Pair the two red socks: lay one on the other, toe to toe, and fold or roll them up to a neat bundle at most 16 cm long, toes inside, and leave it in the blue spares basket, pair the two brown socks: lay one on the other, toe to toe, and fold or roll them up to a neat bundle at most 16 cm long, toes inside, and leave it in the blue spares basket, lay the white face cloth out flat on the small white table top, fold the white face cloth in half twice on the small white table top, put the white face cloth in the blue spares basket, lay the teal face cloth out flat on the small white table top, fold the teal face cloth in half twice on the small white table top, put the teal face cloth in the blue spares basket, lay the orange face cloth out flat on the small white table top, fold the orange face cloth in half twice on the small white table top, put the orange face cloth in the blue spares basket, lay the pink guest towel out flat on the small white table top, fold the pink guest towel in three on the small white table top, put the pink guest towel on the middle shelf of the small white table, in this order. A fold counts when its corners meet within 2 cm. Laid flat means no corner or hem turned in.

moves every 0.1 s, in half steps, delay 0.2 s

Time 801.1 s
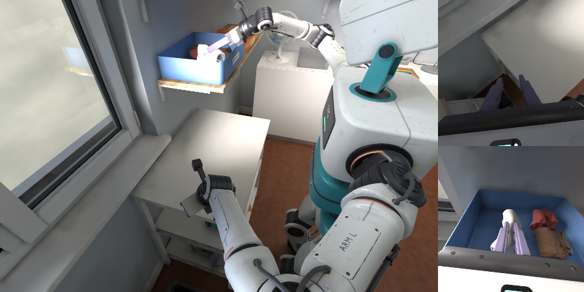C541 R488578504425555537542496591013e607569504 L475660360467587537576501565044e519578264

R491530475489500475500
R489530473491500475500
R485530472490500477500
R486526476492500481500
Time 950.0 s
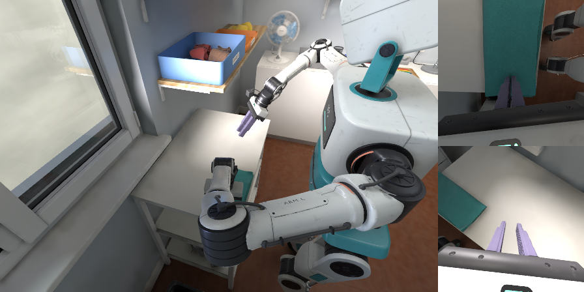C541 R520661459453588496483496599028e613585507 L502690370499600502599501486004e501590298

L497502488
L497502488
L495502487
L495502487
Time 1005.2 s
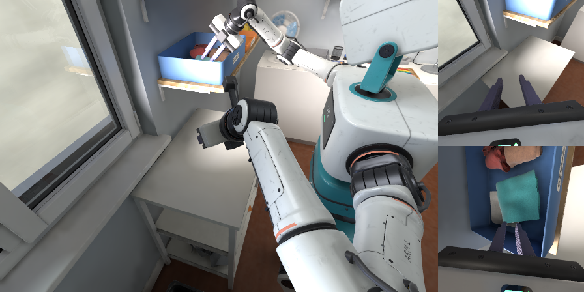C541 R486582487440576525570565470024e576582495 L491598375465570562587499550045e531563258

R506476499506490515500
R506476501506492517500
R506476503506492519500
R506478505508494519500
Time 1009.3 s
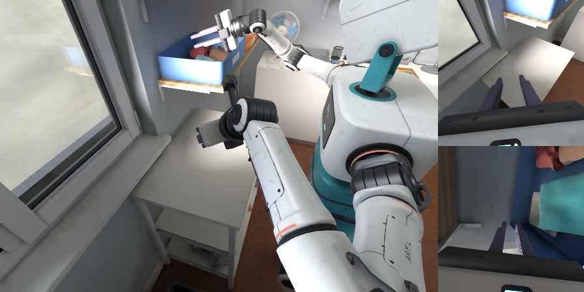C541 R477565491410533527532594492024e586591500 L491597375465570563587499550045e532563257

R561490438508488503503 L500480498
R539496434515484496500 L500482498502500500500
R515502433519480490504 L498484496
R499508436522478486500 L498488496
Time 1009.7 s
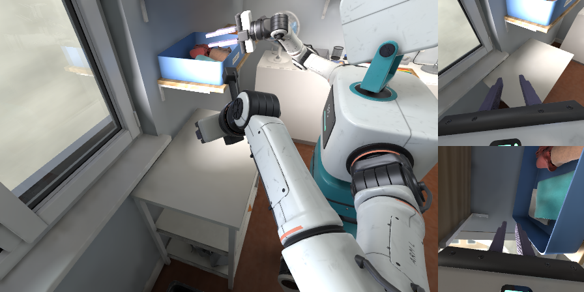C541 R492562480406526524526597498024e595591504 L491592374464569563587499550045e532562257

R492512443522478484500 L498492498
R489512449524478484500 L500496498
R489512453524480484500 L500496498
R491516457524480484500 L500494498
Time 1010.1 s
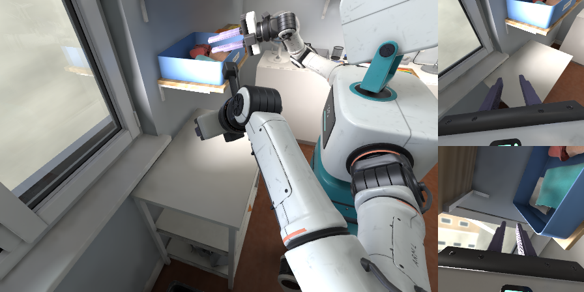C541 R493563466406531514534592518028e591588502 L491589373464568564587499550045e533562256

R492520459526480487505 L500494498502500502500
R496522461526484487500 L500494500
R498524464526486485500 L498494500
R500530466528486483500e479484490 L498494498
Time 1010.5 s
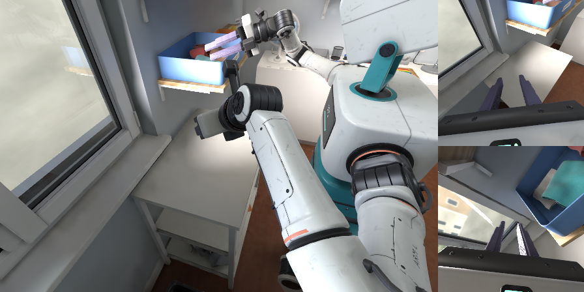C541 R490566457409540507540583540033e586585500 L491588373464568564587499550045e533563256

R501538472528486485500e483484488 L498494498
R503544474528486485500e487492493 L500492498
R505548474526484485500 L500492498
R505554474526484483500
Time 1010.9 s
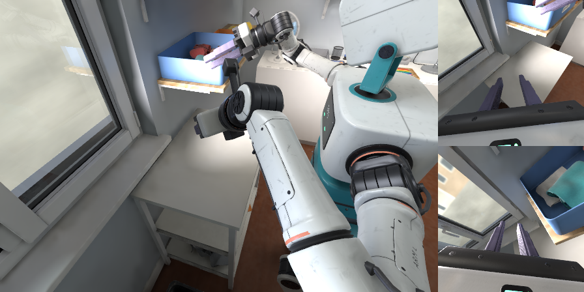C541 R489573449414550507543567560033e581582498 L490587372463567564587499550045e533563256

R505560476526484483500 L498496500
R506566479526484483500 L498494500
R508570483524484482500 L500494500
R508576485524482482500 L500496500
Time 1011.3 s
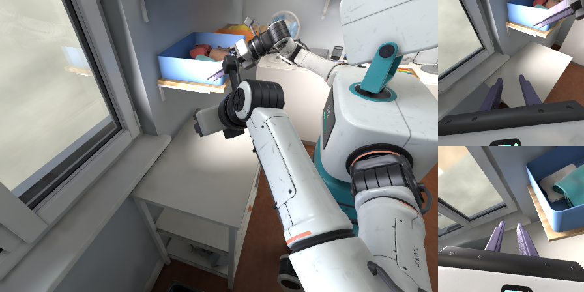C541 R490584443419559508542547577033e577582496 L490586372463567564587499550045e533562256

R510574485522484482500 L498496500502500500500
R507546489513490489500
R502516496
hold
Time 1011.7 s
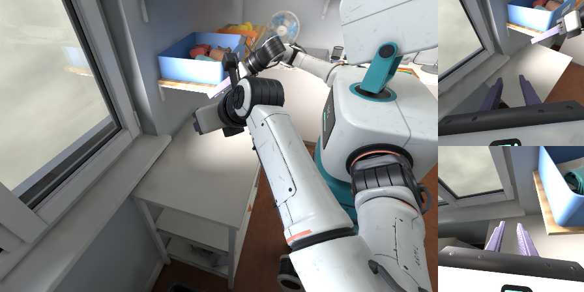C541 R491601439428568510536525590033e575586494 L490584372463567565587499550045e534563256

hold
R512536499507494493500e509502507 L500498500
R526572503516486484500 L500494498
R533582514516484484500 L502492498
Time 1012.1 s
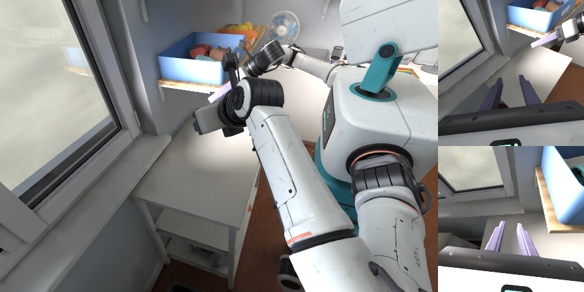C541 R492602439428568510536524590033e575586494 L490584372463567565587499550045e534563256

R533580526514486485500 L502494500
R536576536512488485500 L500494500
R540574540509488487500
R543570545509490489500 L500496498
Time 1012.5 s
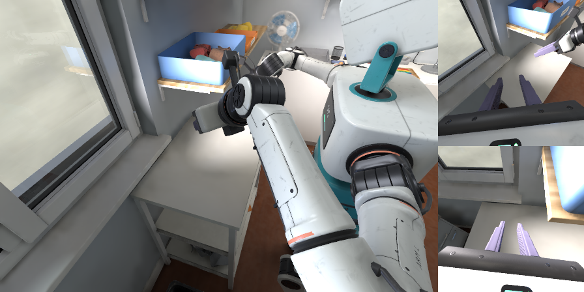C541 R499621442436576511527509596033e583591499 L490583372463567565587499550045e534562256

R547566549509490489500 L500494498
R547562551507492489500 L500494498
R549558551505494490500 L500496500
R553554554503494490500 L498496500502500502500
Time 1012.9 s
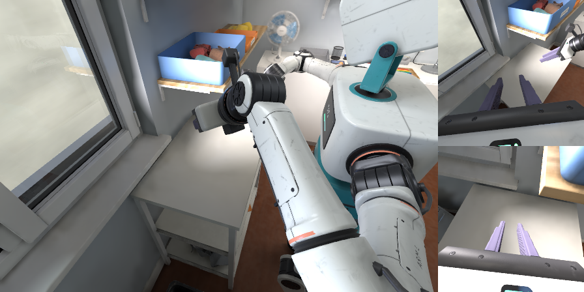C541 R507634451441580511520501598033e595595503 L490582372463567565587499550045e534562256

R555552554503494490500 L500496498
R557548550503496492500 L500496498
R559544547501498494500 L498494500
R562542545499500494500 L498494500
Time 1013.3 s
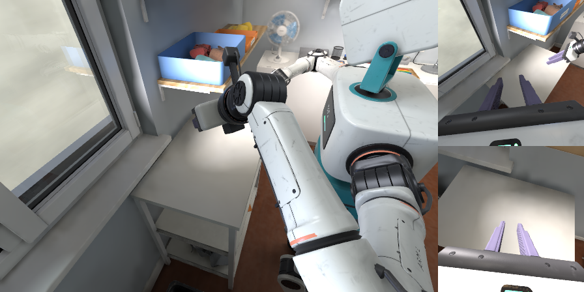C541 R518646462446584511515497599033e613595506 L490581371463566566587499550045e534562256

R564540545499500494500 L500496498
R568538541501500494500 L500496498
R572536538501500494500 L500494498
R574530538499500494500 L500494498
